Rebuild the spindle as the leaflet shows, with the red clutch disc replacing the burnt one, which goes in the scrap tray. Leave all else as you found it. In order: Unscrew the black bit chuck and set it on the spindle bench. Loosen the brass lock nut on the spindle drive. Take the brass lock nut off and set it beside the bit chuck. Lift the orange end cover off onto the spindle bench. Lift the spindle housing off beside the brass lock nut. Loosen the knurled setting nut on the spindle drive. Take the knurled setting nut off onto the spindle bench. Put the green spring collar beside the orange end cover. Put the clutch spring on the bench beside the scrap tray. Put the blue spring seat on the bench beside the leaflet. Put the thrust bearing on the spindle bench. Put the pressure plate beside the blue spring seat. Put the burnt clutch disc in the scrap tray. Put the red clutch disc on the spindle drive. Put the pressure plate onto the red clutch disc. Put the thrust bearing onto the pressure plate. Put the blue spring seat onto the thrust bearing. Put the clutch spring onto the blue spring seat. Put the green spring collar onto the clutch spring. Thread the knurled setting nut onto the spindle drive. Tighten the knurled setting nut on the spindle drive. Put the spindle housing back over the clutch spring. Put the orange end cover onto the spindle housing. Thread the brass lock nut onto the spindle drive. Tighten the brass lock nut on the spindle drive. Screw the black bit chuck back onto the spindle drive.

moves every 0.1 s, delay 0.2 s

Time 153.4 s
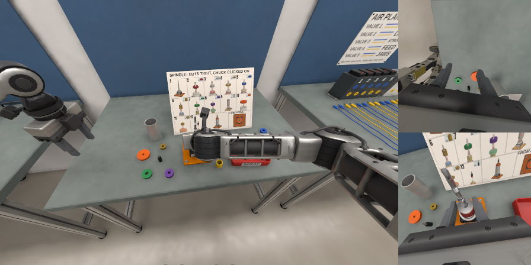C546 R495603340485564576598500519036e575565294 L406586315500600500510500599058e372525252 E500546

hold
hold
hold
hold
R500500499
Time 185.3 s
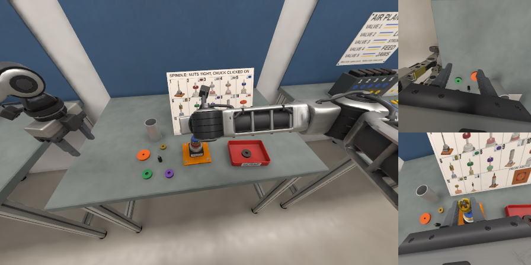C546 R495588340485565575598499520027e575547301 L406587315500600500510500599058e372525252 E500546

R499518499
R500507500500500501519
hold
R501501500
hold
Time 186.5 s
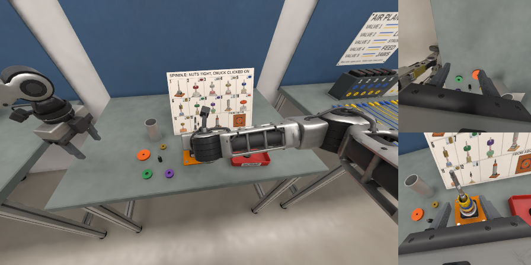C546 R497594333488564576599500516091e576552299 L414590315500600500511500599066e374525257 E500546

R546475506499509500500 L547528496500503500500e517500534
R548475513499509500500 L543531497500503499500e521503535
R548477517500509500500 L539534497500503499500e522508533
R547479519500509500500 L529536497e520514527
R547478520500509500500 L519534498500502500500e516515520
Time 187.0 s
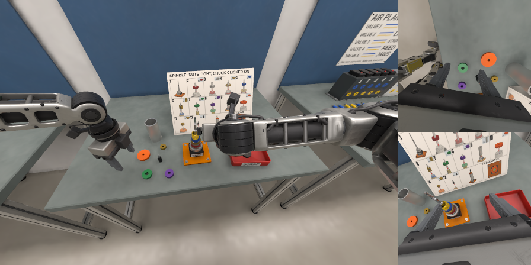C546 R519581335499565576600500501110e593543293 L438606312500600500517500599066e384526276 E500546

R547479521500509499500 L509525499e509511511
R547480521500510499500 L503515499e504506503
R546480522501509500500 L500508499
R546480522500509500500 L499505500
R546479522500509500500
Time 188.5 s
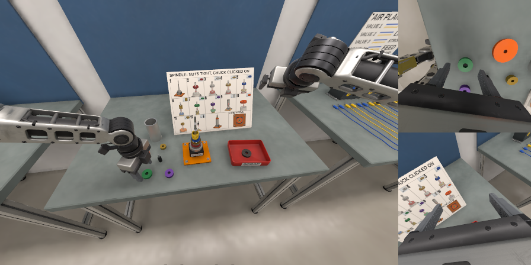C546 R568559358523565573595500470110e614532275 L446620311500600500519500598066e389532282 E500546

L500513501
L500525501501500500500
R500500500 L500520500
L501508500
hold
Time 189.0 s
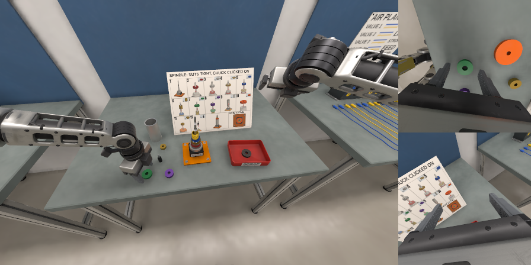C546 R568559358523565573595500470110e614531275 L446627311500600500519500598066e390535284 E500546

L500500500
L499500501500500500460
hold
L500500500
hold
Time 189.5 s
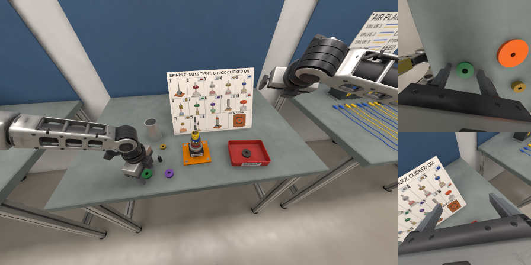C546 R569559358523565573595500470110e614531275 L446628312500600500519500598039e391536284 E500546

hold
hold
L500494500
L501485500
L507472504
L513461508500499500500e503481503
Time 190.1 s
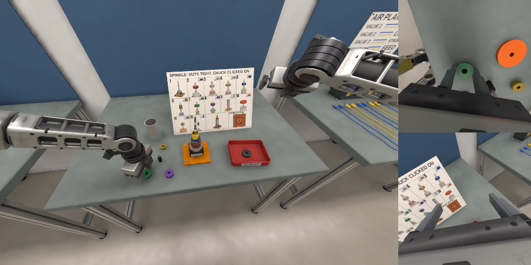C546 R569559358523565573595500470110e614531275 L446625312500600501519500598039e390534283 E500546

L520457511e510478509
L525457513499499500500e514479512
L528458515499498500500e518480514
L530459515
L531460516500499500500
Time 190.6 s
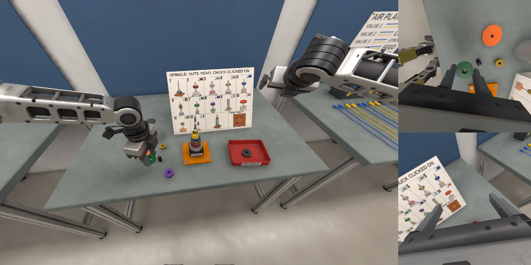C546 R569559358523565573595500470110e614531275 L457602318500600500517500599039e396523288 E500546

L532461517500499500500
L534463517500499500500
L535464517500499500500
L535465519e534483512
L536467519501498499500e536484511
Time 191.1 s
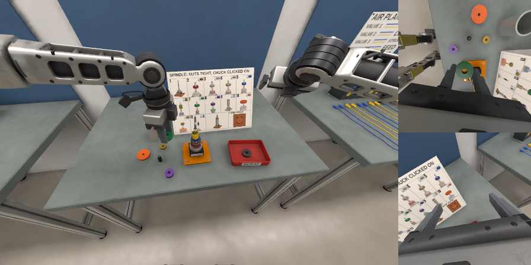C546 R569559358523565573595500470110e614531275 L475581327500600500514500599039e411515296 E500546

L537470520e538487510
L536475519500499500500
L528489515
L518503510
L508509506
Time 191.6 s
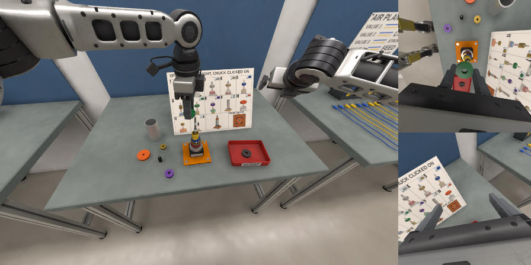C546 R568559358523565573595500470110e614532275 L493568336500600499513501599039e431510301 E500546

L502507503
L500505501
L499504500
hold
hold
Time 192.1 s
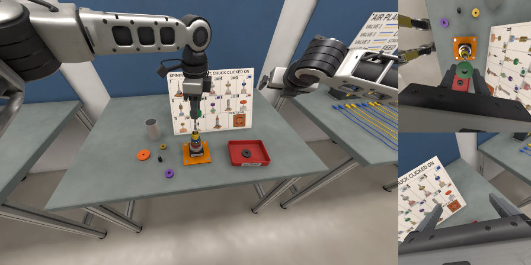C546 R568559358523565573595500470110e614532275 L495571338500600500512500599039e433512302 E500546

L500500500
hold
L500501500
L499506500
L498512501
L498519501
L499525500
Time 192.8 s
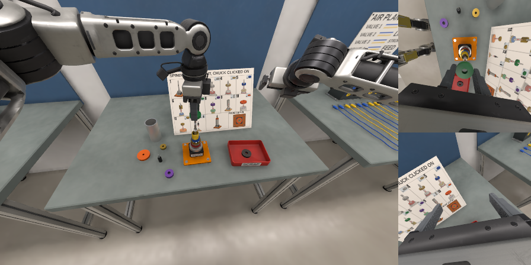C546 R569559358523565573595500470110e614532275 L495574338500600500512500599039e433513303 E500546

L499525499
L500522499
L501514500
L501508500
L500502500501499500500e500496499
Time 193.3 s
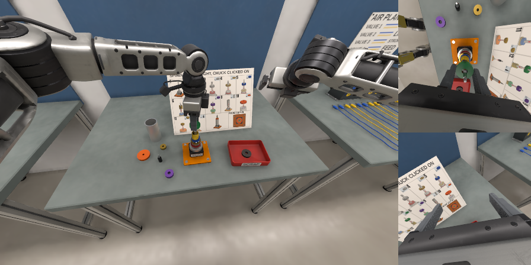C546 R569559358523565573595500470110e614532275 L495586338500600500512500599039e432520304 E500546

hold
hold
hold
L500501500
L501502501499500500500
L501504502
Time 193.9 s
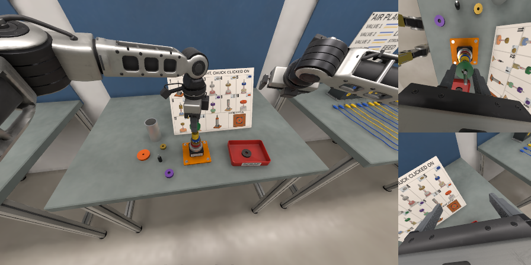C546 R569559358523565573595500470110e614531275 L495586338500600501512499599039e433518304 E500546

L501505501
L500506501
L500505500
L500505500
L501505500
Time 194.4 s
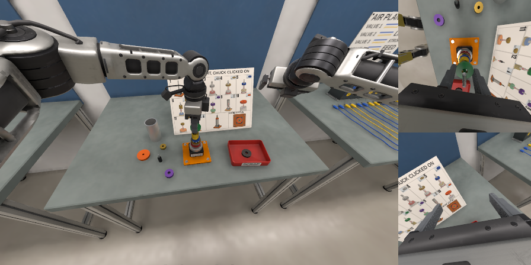C546 R569559358523565573595500470110e614531275 L495589339500600500512500599039e433520304 E500546

L500506501
L500506501
L500505500
L500500500
hold
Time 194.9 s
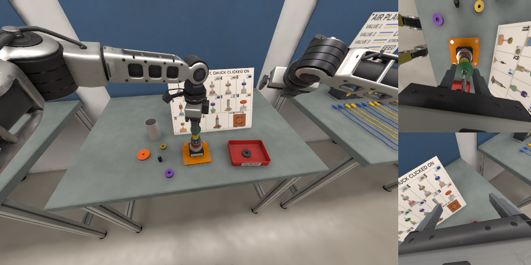C546 R569559358523565573595500470110e614532276 L495591339500600500512500599039e434521304 E500546

hold
hold
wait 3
L499501500
L499502499
hold
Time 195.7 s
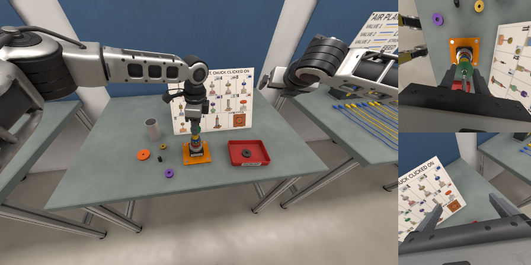C546 R569559358523565573595500470110e614531275 L495590339500600500512500599039e433521304 E500546

L499501500
L500501500
L500502500
L500503500
L500504500
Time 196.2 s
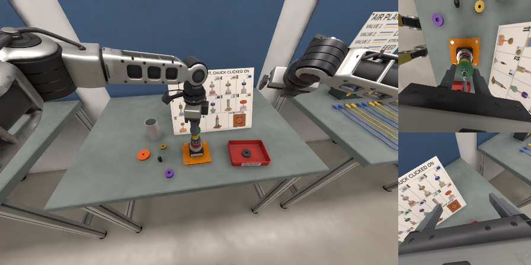C546 R569559358523565573595500470110e614531275 L495591338500600500512500599039e433522304 E500546

L500504500
hold
L500501500
hold
hold
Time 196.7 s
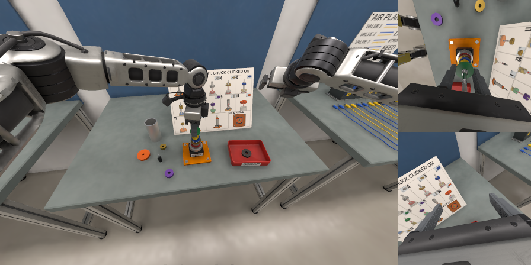C546 R569559358523565573595500470110e614531275 L495593338500600500512500599039e433522304 E500546

hold
L500500500500500500519
L500497500500501500523
L500483500
L501466500500502500500
L501453501500503500500
L500450499500503500500e499474494
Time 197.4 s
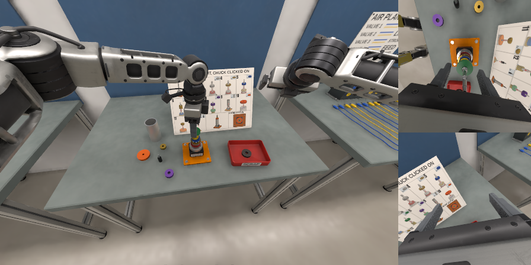C546 R569559358523565573595500470110e614531275 L495586338500600500514500599062e433519304 E500546

L495463494500503500500
L489484487500503500500
L480508480500503500500
L473526474500503500500
L471537471499503500500
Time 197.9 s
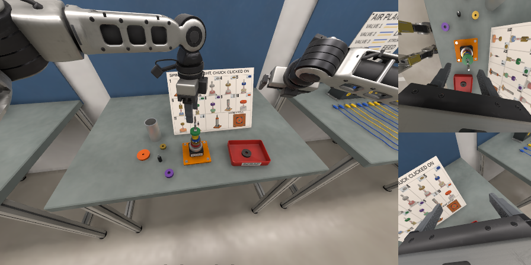C546 R569559358523565573595500470110e614531275 L490572333500600501519499598062e426511301 E500546

L472542471499504500500
L474544473500504500500e472516492
L474546475500504500500e476516492
L476548478500504500500
L479549482500504500500
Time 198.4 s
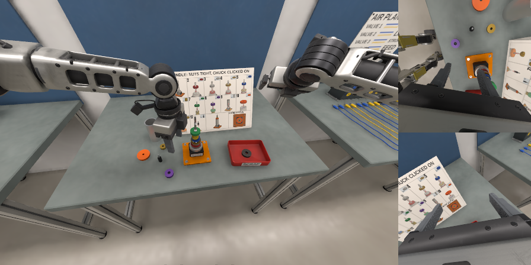C546 R569559358523565573595500470110e614531275 L475595318500600501526499597062e409520297 E500546

L485547486499504500500
L490542490499503500500
L495530496e501513501
L499516499
L501507500
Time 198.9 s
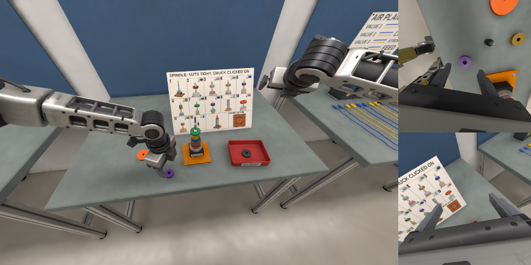C546 R569559358523565573595500470110e614532275 L468618312500600500532500595062e405532295 E500546

L500504500
hold
hold
hold
L500514502
L499526503
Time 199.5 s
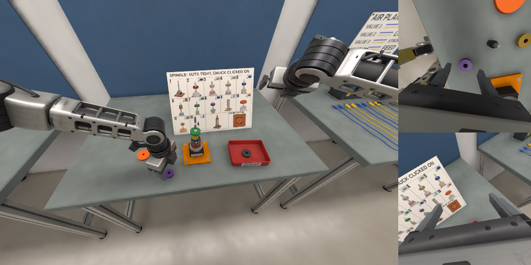C546 R569559358523565573595500470110e614532275 L468620312500600500532500595062e406533295 E500546

L500521501
hold
L501501499501500500500
L500500499501500500460
hold
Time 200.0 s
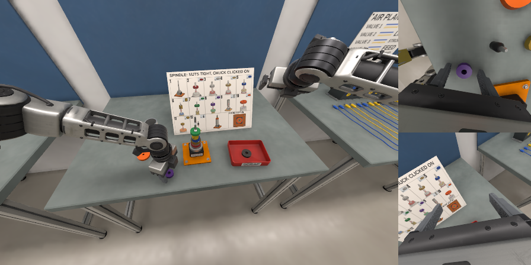C546 R569559358523565573595500470110e614531275 L468628312500600500532500595062e407537296 E500546

hold
hold
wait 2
L500494500
L501486501499499500500
L504472504499496500500e500483501
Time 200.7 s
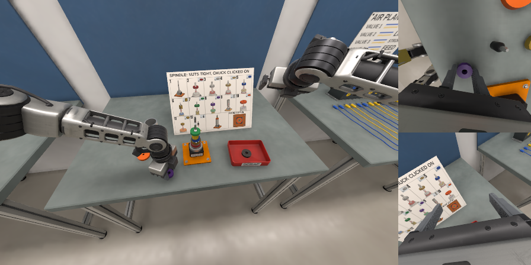C546 R569559358523565573595500470110e614532275 L468627312500600500532500595035e407537296 E500546

L508459508500493500500
L513452512500491500500
L516452514500491501500
L518452516500491501500
L518452518500491500500e514476504
